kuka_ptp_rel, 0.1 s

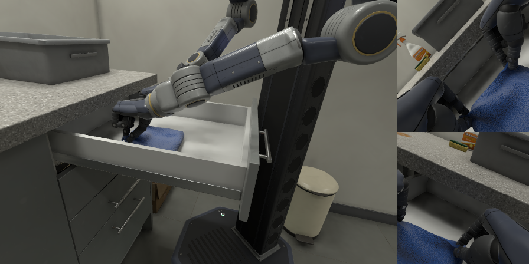R joints -15 -34 -6 86 102 35 -53, 297 -198 813, 34 14 -93, 74 -65 18, 0, tips 15 40 125, 17 54 126, 6 45 62, -10 43 56, -22 41 51. L joints 20 0 -56 64 -116 16 101, 380 -97 816, 26 -25 -93, -47 81 -35, 0, tips 15 -37 124, 17 -52 126, 7 -45 63, -10 -43 56, -22 -42 51. Torso joints 766. Camera 495 420 1067, -49 -77 -41, -85 52 7

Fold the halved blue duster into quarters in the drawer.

R: PTP_REL {A1 -0.35, A2 0.41, A3 0.08, A4 -1.20, A5 -2.40, A6 0.49, A7 2.45}
L: PTP_REL {A1 -0.26, A2 0.35, A3 -0.23, A4 -0.32, A5 0.42, A6 -0.33, A7 0.07}
L: GRIP(0.2)
